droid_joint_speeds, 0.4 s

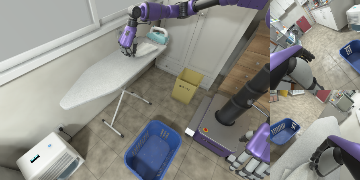R joints -27 56 44 86 70 -79 -27, 409 -990 923, -26 0 -96, 96 0 -26, 0, tips 26 61 216, 37 87 219, 7 84 217, -22 89 213, -48 92 191. L joints 21 5 -49 100 -10 -85 49, 662 -5 791, 0 0 -100, -100 0 0, 168, tips 26 18 216, 37 -182 218, 7 -183 219, -22 -184 213, -49 -181 180. Torso joints 602. Camera 1195 -330 1591, -51 -42 -75, -62 78 -1

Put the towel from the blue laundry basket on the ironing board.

[0.00, 0.00, 0.00, 0.00, 0.00, 0.00, 0.00, 0.74, -0.004, -0.098, 0.022, 0.002, 0.105, 0.014, 0.000, 0.083, 0.007, 0.000, 0.063, 0.000, 0.004, 0.046, 0.000, 0.00, 0.00, 0.00, 0.00, 0.00, 0.00, 0.00, 0.00, 0.000, 0.000, 0.000, 0.000, 0.000, 0.000, 0.000, 0.000, 0.000, 0.000, 0.000, 0.000, 0.000, 0.000, 0.000, 0.000]
